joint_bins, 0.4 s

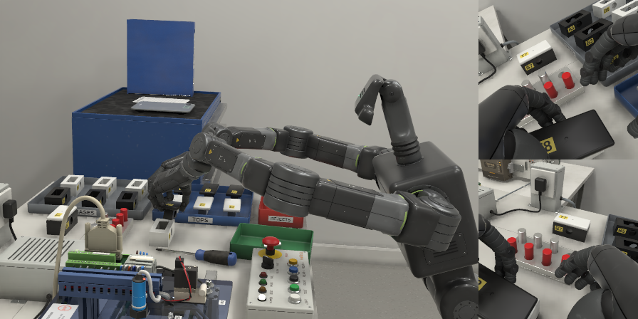R joints 115 36 -85 78 -95 47 -130, 736 -94 96, 5 53 -84, 99 6 10, 74, tips 15 2 124, 21 91 126, 4 91 125, -12 92 122, -28 93 108. L joints 126 18 -98 72 83 -55 61, 716 -11 95, 0 -30 -95, -100 9 -3, 41, tips 16 -19 124, 24 -78 125, 6 -72 124, -10 -43 56, -22 -42 51. Torso joints 78. Camera 464 1445 614, 5 -97 -25, -100 -7 4

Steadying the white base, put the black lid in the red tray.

133 146 130 142 122 129 138 198 128 128 128 128 128 128 128 128 128 128 128 128 128 128 128 135 145 126 200 96 143 193 68 128 128 128 128 128 128 128 128 128 128 128 128 128 128 128 128
